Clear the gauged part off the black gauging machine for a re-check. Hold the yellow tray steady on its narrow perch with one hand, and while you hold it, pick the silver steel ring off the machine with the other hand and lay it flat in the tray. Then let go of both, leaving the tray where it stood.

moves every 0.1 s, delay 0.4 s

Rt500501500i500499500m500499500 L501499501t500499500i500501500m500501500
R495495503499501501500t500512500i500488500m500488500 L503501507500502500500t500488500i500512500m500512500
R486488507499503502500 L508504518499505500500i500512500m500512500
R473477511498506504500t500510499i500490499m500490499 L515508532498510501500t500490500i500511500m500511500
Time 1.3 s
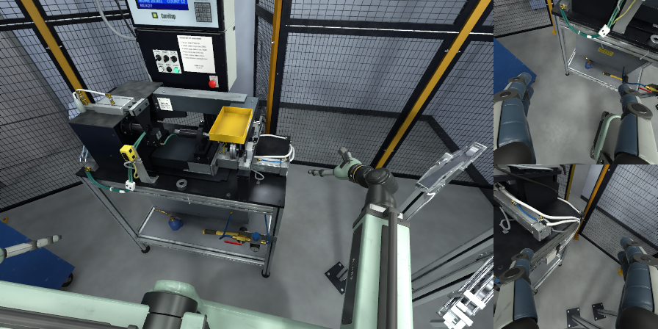C545 R579635388479550584585467541126t500425646i512574647m488574647e581607315 L354632309487573567598500519126t500575645i512426647m488426647e386594266

R459468514497510505500t500507499i500490499m500490499 L523512546498514501500t500493500i500511500m500511500
R449462515496512506500t500506500i500489500m500489500 L530515554498516501500t500494500i500511500m500511500
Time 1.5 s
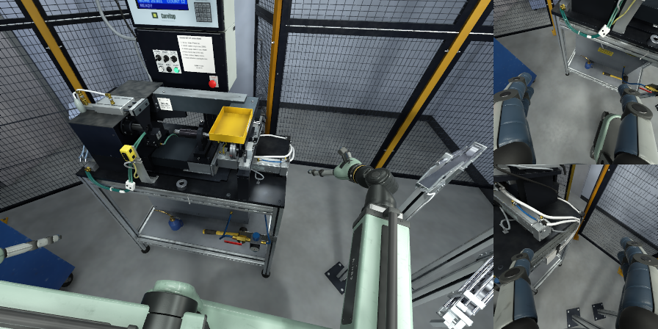C545 R578635389479550584585467540124t500429646i512570647m488570647e581607315 L354632309487573567598500518124t500571646i512430647m488430647e386594266

R443459514495513507500t500506500i500488500m500488500 L534517558498517501500t500494500i500511500m500511500
R440459512495514508500t500506500i500488500m500488500 L538518559497517501500t500494500i500511500m500511500
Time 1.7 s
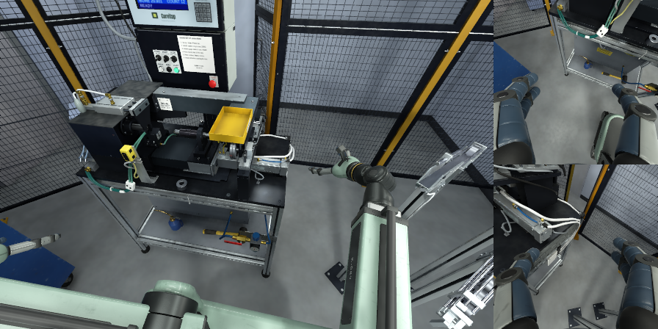C545 R575632390481550584587469539107t500437646i512561647m488561647e578605316 L356633313490574567599501514108t500563646i512438647m488438647e386595269

R438460510495515508500t500507500i500488500m500488500 L540518558497517501500t500493500i500511500m500511500
R437462509496515508500t500508500i500488500m500488500 L542519557498516501500t500492500i500504500m500504500
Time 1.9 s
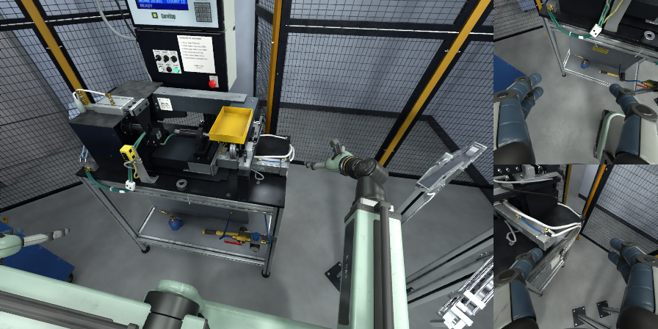C545 R568627392484552584590472534096t500441645i512555646m488555646e570600318 L360636321495574567600502506096t500559646i512446647m488446647e387596275

R436464507496515508500t500509500i500488500m500488500 L544519556498515500500t500491500i500505500m500505500
R434467505496516508500t500509500i500488500m500488500 L545519554498515500500t500491500
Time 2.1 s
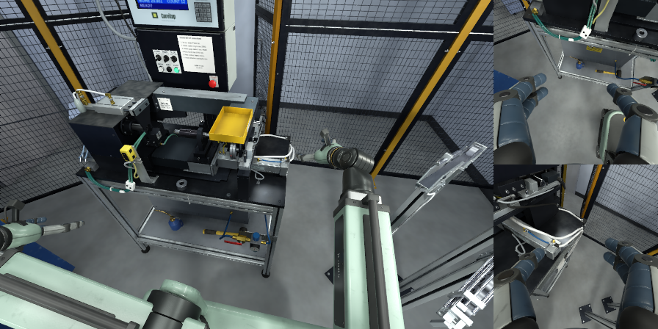C545 R559620394488554583593477528086t500445646i512547647m488547647e561594320 L366639331501575566600502496087t500556646i512452647m488452647e389598283

R433469504495516508500t500509500i500488500m500488500 L547519553498514501500t500499500
R431473504495516508500t500509500i500488500m500488500 L548519551498514501500t500488498i500513498m500513498
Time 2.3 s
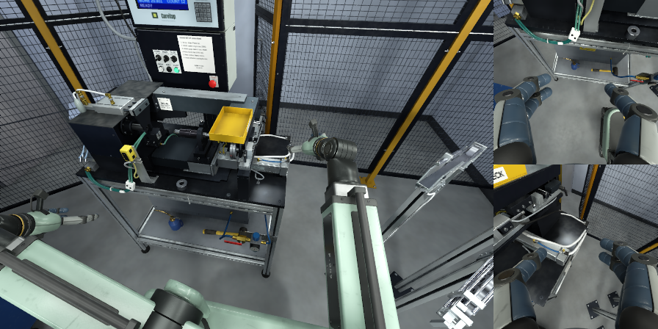C545 R549614396493556583596481521074t500449646i512540647m488540647e552588322 L372642340506577564599503487077t500551646i512457647m488457647e391600290

R430476503495517508500t500512500i500495500m500495500 L549519551498513501500t500499499i500502499m500502499
R431481503496516507500t500512500i500495500m500495500 L550519550498513501500t500485498i500508499m500508499
